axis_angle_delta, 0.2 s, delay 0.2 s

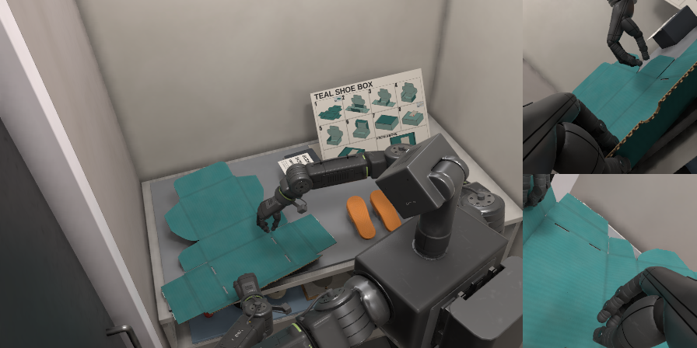R 551 68 86, 0 2 -100, 45 89 2, 5, tips 12 30 105, 17 48 105, 4 48 106, -10 49 102, -23 50 92. L 428 227 57, 45 -16 -88, -83 29 -48, 0, tips 15 -25 104, 17 -34 103, 4 -33 101, -10 -38 102, -22 -38 91. Base. Camera -301 579 1203, 64 -38 -67, -57 -81 -9

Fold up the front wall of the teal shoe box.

right position: 0.5 5.5 -3.4; rotation: 0.20 -0.07 0.98 13.3; gripper: 0.5; thumb: 0.0 0.0 0.0; index: 0.1 0.0 0.0; middle: 0.0 0.1 0.0; ring: 0.0 0.0 0.0; little: 0.0 0.1 0.0
left position: 0.0 0.0 -0.2; rotation: -0.23 0.97 -0.06 0.5; thumb: -0.3 -2.8 -1.2; index: -0.2 1.3 -0.8; middle: 0.1 0.9 -0.6; ring: 0.0 0.0 0.0; little: 0.0 0.0 0.0
base: 0.0 0.0 0.0
